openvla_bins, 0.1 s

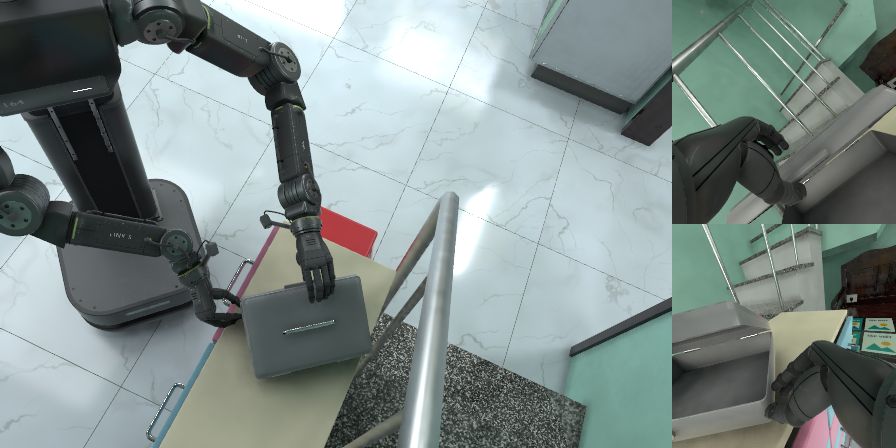R -213 197 1227, 72 41 57, -15 88 -45, 14, tips 11 14 105, 18 40 105, 4 41 105, -10 42 102, -23 43 92. L -51 136 1159, 6 92 39, -27 -36 89, 47, tips 13 -9 104, 18 -68 105, 3 -69 105, -11 -69 102, -23 -71 92. Camera 1239, 13 -44 -89

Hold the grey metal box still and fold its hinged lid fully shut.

128 128 128 128 128 128 29 128 129 128 128 128 128 128 128 128 128 128 128 128 128 128 126 128 137 127 128 128 143 128 128 128 128 128 128 128 128 128 128 128 128 128 128 128
